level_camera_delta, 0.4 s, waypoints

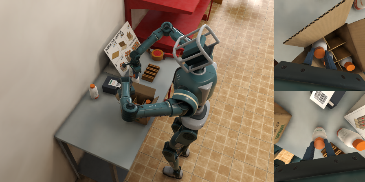R -27 1429 1311, 0 100 0, -46 0 89, 32. L -87 1397 1041, 0 100 0, 93 0 36, 33. Base. Camera 2432, -1 78 63, 100 1 0

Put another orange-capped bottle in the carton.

R500500500500500500479 L501509500500500500491 B500500500
